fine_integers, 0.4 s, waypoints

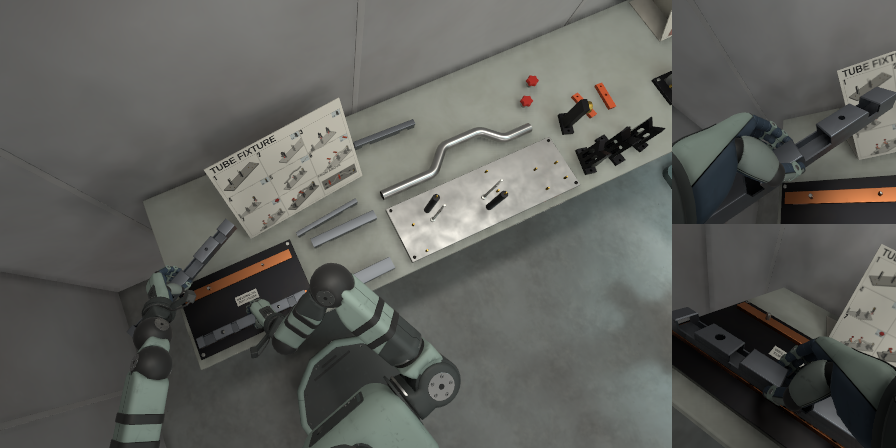R 458 57 48, 11 43 -90, 98 -21 2, 24, tips 12 20 104, 17 57 106, 3 57 105, -10 57 102. L 601 98 303, 9 -45 -89, -98 -19 0, 25, tips 12 -20 105, 17 -57 105, 3 -57 105, -11 -56 102. Base. Camera 270 -118 1258, 21 -15 -97, -62 -78 -1
45830,5747,4838,-21877,-17732,-5293,2448,1227,1980,10435,1745,5682,10580,335,5692,10531,-1045,5665,10219,60132,9785,30330,21530,-17680,5234,2461,1246,-1980,10454,1735,-5702,10511,302,-5702,10540,-1083,-5614,10210,0,0,0

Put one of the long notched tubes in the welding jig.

45749,5733,4430,-21875,-17727,-5297,2548,1231,1867,10438,1758,5781,10581,332,5787,10529,-1046,5771,10227,60059,9796,30512,21521,-17673,5254,999,1417,-4468,9651,1666,-4360,10104,359,-5194,10400,-1042,-5203,10099,-2,-3,-2
